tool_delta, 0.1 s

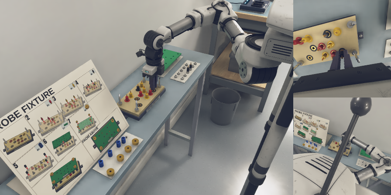R 23 658 930, -1 100 1, 51 0 86, 12. Base. Camera 710, -1 61 79, 100 1 0

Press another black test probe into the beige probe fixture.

R500499503500500500488 B500500500
